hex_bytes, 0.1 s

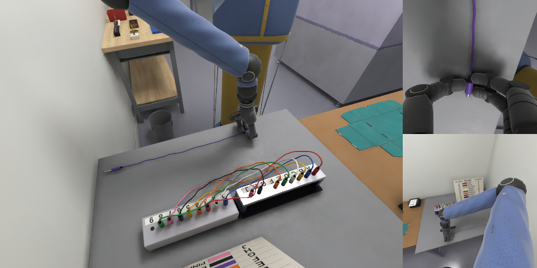R 185 650 601, 13 99 4, -31 0 95, 8, tips 0 -18 158, 15 12 158, -15 14 160. Base. Camera 652, -4 73 68, 100 5 0

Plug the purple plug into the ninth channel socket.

800800800800800800FFF800800800800800800800800800800800800
